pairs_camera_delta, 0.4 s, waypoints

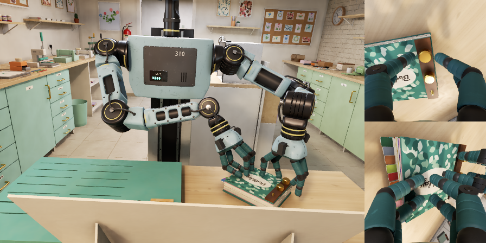R 190 151 761, 48 87 -11, 63 -42 -65, 6, tips 19 -8 129, 19 14 131, -19 14 131, -19 -9 129. L 288 166 711, -4 94 33, 60 29 -74, 28, tips 18 21 131, 19 -23 131, -19 -56 131, -19 56 131. Base. Camera 441, 4 -94 -33

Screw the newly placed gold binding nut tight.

R: position x=-1 y=+4 z=+1 rotation rx=-0.1 ry=+0.0 rz=+0.2 grip=+6 thumb thumb_x=+0 thumb_y=-6 thumb_z=+2 index index_x=+0 index_y=-1 index_z=+0 middle middle_x=+0 middle_y=+0 middle_z=+0 ring ring_x=+0 ring_y=-5 ring_z=+2 | L: position x=+14 y=+5 z=-7 rotation rx=+2.3 ry=-49.3 rz=-17.2 grip=+1 thumb thumb_x=+0 thumb_y=+0 thumb_z=+0 index index_x=+0 index_y=+0 index_z=+0 middle middle_x=+0 middle_y=+0 middle_z=+0 ring ring_x=+0 ring_y=+0 ring_z=+0 | base forward=+0 left=+0 turn_left=+0.0
